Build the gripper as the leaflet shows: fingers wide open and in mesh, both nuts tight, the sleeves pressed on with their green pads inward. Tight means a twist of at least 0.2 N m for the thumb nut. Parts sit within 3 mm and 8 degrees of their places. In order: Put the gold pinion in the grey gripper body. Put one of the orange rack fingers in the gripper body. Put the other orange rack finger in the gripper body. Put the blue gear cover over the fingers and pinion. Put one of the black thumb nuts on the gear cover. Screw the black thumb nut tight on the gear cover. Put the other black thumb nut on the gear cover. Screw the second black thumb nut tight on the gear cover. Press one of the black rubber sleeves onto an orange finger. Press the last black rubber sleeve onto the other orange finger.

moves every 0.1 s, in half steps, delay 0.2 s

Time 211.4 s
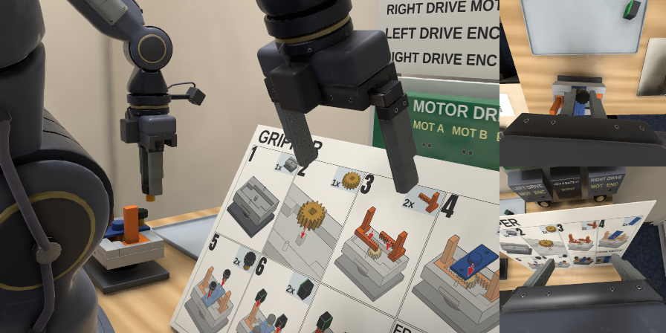C512 R526527373533591526562500421110e463445299 L458560469500600500553500415024e409446449

L430512462
L443518468498498501500
L464522479498498501500
L483522489
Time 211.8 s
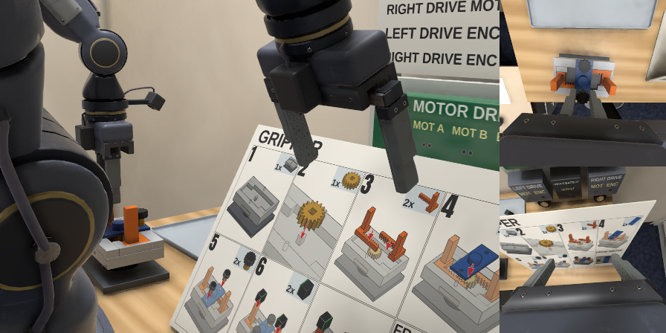C512 R525527373533591526562500421110e463445299 L444562462500600500555500416024e397443444

L494514496501498502500
L497506497
hold
hold
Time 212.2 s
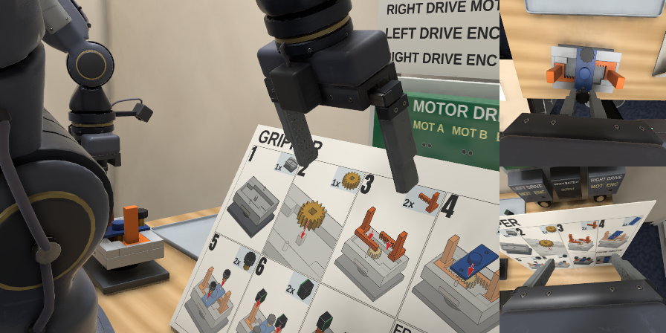C512 R526527373533591526562500421110e463445299 L440566460499600500556500417024e397443445

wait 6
L499502498
L501504497
L502506499
L500508500
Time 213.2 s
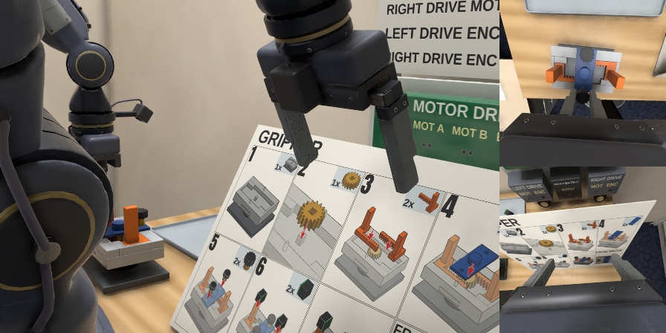C512 R526527373533591526562500421110e463445299 L440566460499600500556500417024e398443445

L499510498
L499510498
L499506498
L499506498
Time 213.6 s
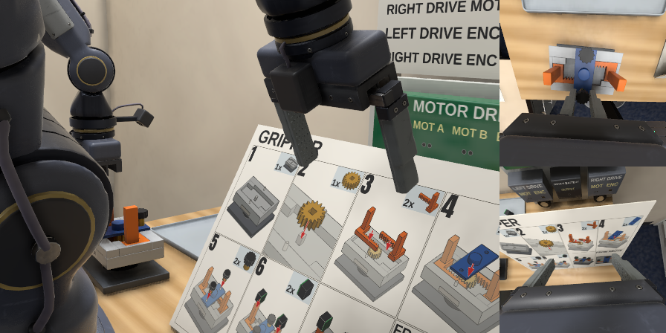C512 R526527373533591526562500421110e463445299 L441568459499600500556500417024e400444446

hold
L500502500
L500502500
L500504500
